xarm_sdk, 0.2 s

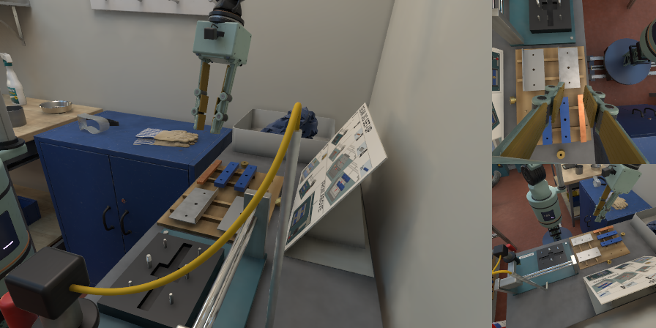R 615 293 205, -6 -31 -95, -98 20 0, 40. Camera 899 -373 439, -23 87 -44, 96 28 5
arm.set_servo_cartesian([614.9, 293.0, 204.6, -179.8, -18.6, -101.4])
arm.set_gripper_position(191)

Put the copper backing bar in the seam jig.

arm.set_servo_cartesian([600.1, 339.6, 173.6, -180.0, -19.1, -93.9])
